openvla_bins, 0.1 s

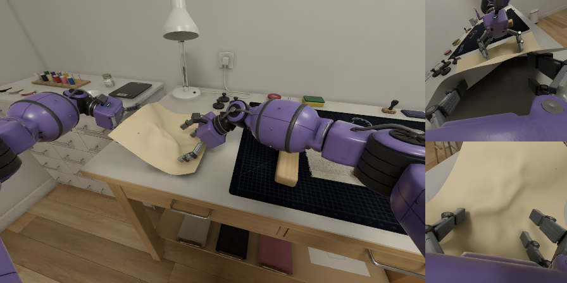R -108 14 635, -77 38 51, 8 -74 67, 128. L -241 -57 638, 93 33 16, -15 75 -65, 128. Camera 428, 0 -78 -63

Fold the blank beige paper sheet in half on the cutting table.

128 121 122 128 128 128 235 124 130 131 128 124 126 255
